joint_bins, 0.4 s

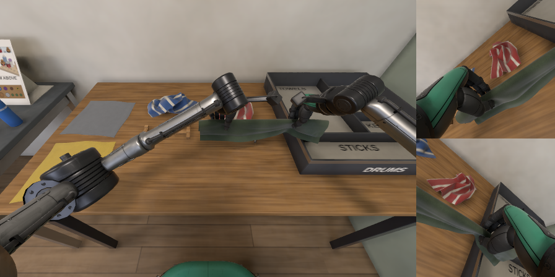R joints 32 58 -25 115 42 -71 36, 529 -283 162, 9 0 -100, 100 0 9, 3, tips 16 36 123, 21 54 125, 4 55 124, -12 57 121, -27 55 109. L joints 59 9 -61 96 15 -93 61, 530 -58 163, 9 0 -100, -100 0 -9, 10, tips 16 -28 125, 21 -53 126, 4 -54 126, -12 -52 121, -28 -50 110. Torso joints 282. Base. Head 0 43. Camera 120 2 535, 67 0 -74, 0 -100 0

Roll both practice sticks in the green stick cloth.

128 128 128 128 128 128 128 0 128 128 128 128 128 128 128 128 128 128 128 128 128 128 128 128 128 128 128 128 128 128 0 128 128 128 128 128 128 128 128 128 128 128 128 128 128 128 128 129 73 128 128 128
